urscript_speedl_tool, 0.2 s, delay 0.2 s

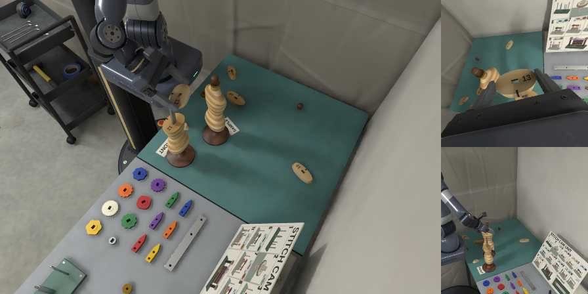R -110 652 576, 69 70 -17, -25 1 -97, 84. Base. Camera 986, 1 85 53, 100 -1 0

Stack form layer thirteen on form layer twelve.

speedl(in_tool([-0.056, 0.015, 0.003, -0.29, -0.02, 0.27]), a=5)
rq_move(73)
set_base([0.000, 0.000, 0.00])
